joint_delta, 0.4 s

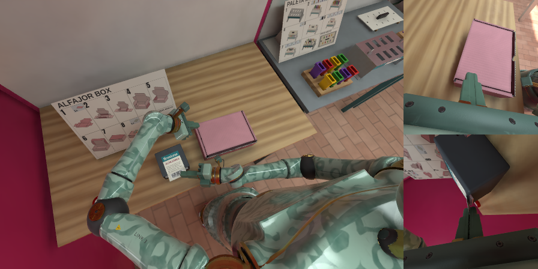R joints 25 1 -75 90 -5 -28 145, 337 239 889, 43 85 -29, -36 -13 -92, 0. L joints 68 45 -78 90 126 -63 -45, 496 120 945, 1 -70 -71, -100 1 -2, 0. Torso joints 369. Base. Camera 212 239 1636, 32 -17 -93, -39 -92 3

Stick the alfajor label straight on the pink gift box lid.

R499521496601554403500499 L500500500499501500500501 B500500500
